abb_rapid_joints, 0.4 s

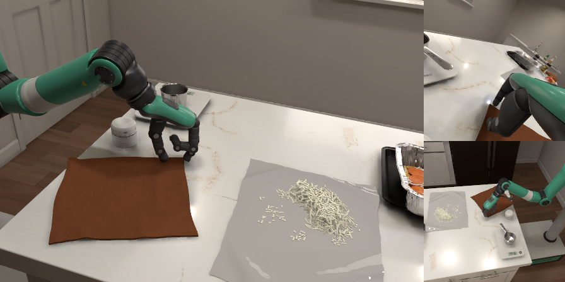R joints 6 11 109 18 -86 -25, 641 27 23, 2 0 -100, 91 41 2, 18, tips 21 31 153, 22 85 155, 9 54 92. Camera 904 -684 544, -21 82 -53, 96 29 7
MoveAbsJ [5.6,10.7,109.5,17.6,-86.2,-25.5], vmax, fine, tool0;
g_MoveTo 18.3;
Set_thumb [21.2,30.9,153.1];
Set_index [22.5,85.3,154.5];
Set_middle [8.9,53.9,92.4];

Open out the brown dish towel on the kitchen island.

MoveAbsJ [6.0,9.9,110.3,17.9,-86.2,-25.8], vmax, fine, tool0;
g_MoveTo 8.3;
Set_thumb [21.1,38.4,153.1];
Set_index [22.8,78.5,154.6];
Set_middle [8.9,54.0,92.6];
